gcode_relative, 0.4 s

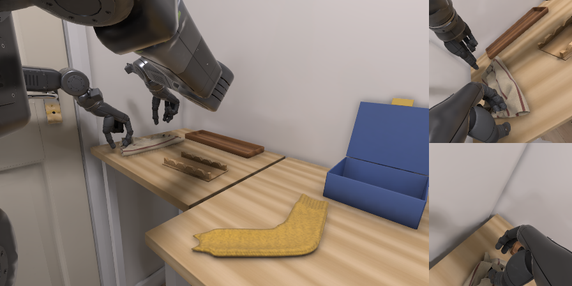R 658 -292 81, 12 13 -99, 74 -67 0, 38, tips 15 20 125, 24 73 125, 6 73 125, -10 40 66, -21 39 60. L 541 -154 31, 1 0 -100, -57 82 -1, 23, tips 15 -28 125, 24 -66 125, 7 -66 126, -10 -40 66, -22 -39 60. Base. Camera -242 -285 273, 93 -22 -30, -22 -97 3

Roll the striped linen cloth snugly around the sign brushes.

T1 G91 G1 X0.0 Y0.0 Z0.0 A0.0 B0.0 C0.0 S37.5
T2 G91 G1 X6.5 Y1.0 Z27.3 A2.9 B-4.0 C-0.1 S31.1
T2 M100 (thumb) -0.2 3.8 0.2
T2 M100 (index) 0.0 -3.6 0.0
T2 M100 (middle) 0.0 -3.7 0.0
